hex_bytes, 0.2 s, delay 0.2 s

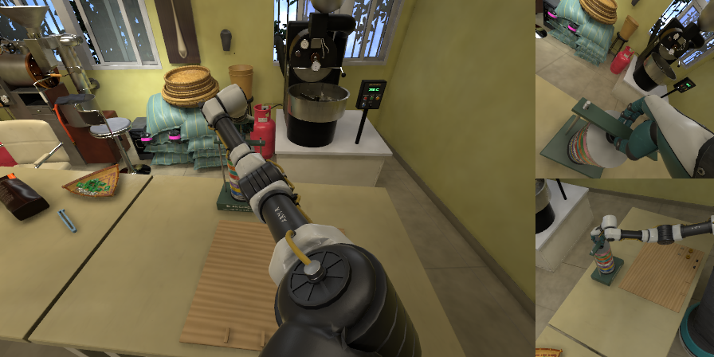R -106 430 770, 0 100 0, 10 0 99, 23, tips 15 26 124, 24 64 126, 6 64 125, -10 43 56, -22 41 51. Base. Head -62 38. Camera 748, 0 62 78, 100 0 0

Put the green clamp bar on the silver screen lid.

7D781C801800800800ACB7F77EF7FF7F380F7FF80480D7FF800800800800800800800800800800800
